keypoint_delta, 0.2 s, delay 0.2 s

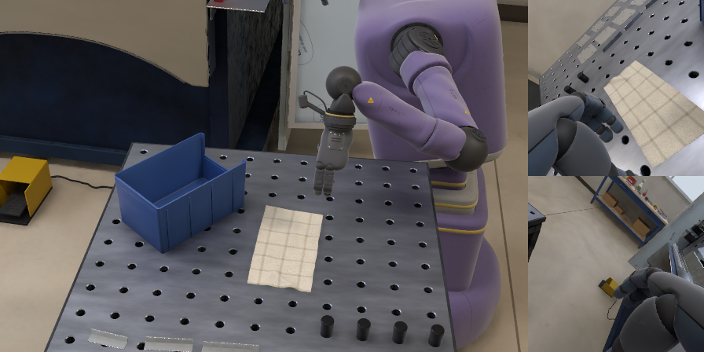R 124 766 1779, 0 100 0, -98 0 18, 83, tips 17 -11 104, 26 92 107, 7 92 107. L 143 902 1185, 2 98 21, 15 -21 97, 48, tips 17 -8 106, 26 -72 107, 7 -72 107. Camera 1815, 1 60 80, 100 -2 0

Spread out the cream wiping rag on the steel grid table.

R500500500500500500500500500 L481515484498506484499498491t500499500i500500500m500500500
